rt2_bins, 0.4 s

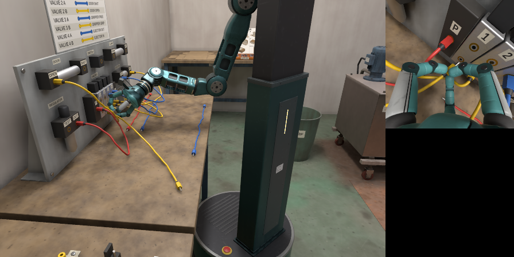R 309 500 905, 34 77 -54, 89 -46 -9, 8, tips 0 -14 138, 6 4 133, -14 8 138. Base. Camera -690 864 1290, 71 -56 -42, -62 -78 -2

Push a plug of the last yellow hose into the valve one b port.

0 132 132 129 128 129 138 255 128 127 129 129 129 128 127 128 128 128 128 128
